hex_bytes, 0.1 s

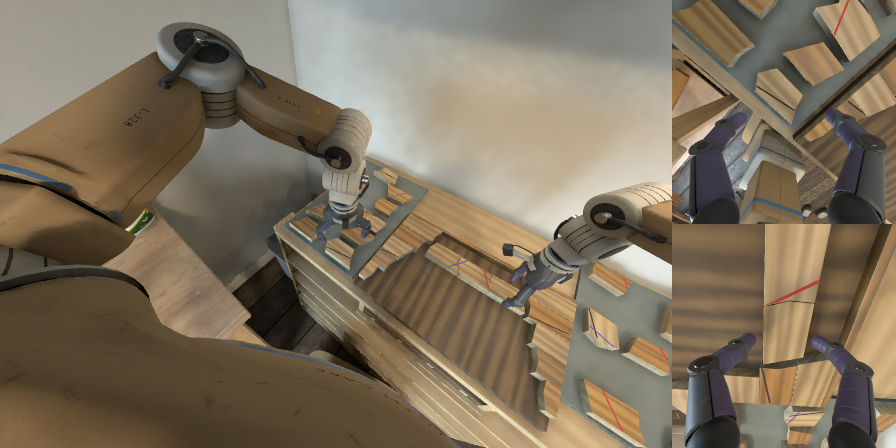R 445 551 228, 0 100 0, 61 0 79, 65, tips 0 -41 146, 0 41 146. L 18 491 353, 1 99 13, 99 -3 11, 93, tips 0 57 146, 0 -53 147. Base. Camera 607, 0 78 63, 100 0 0

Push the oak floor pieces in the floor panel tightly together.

84E7B47D08068336F376180080080080080080083A8CB83D7CC8668DF5C88007E28028007D0802800800800
